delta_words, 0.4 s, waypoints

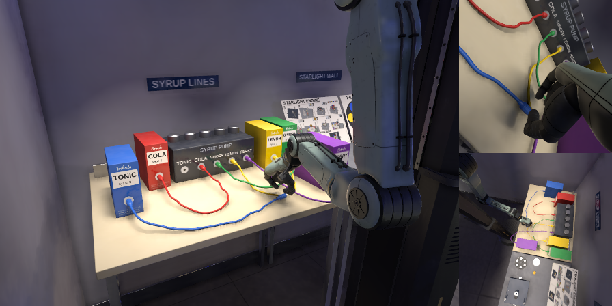R 192 478 944, 29 93 23, -61 0 79, 14, tips 22 33 129, 23 80 131, 7 52 90, -14 49 80. Base. Camera 1364, 0 33 94, 100 1 0

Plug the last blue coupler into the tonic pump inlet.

R left 6 down 20 near 6 close 7t500504500i501495500m500500499r500500500 B500500500
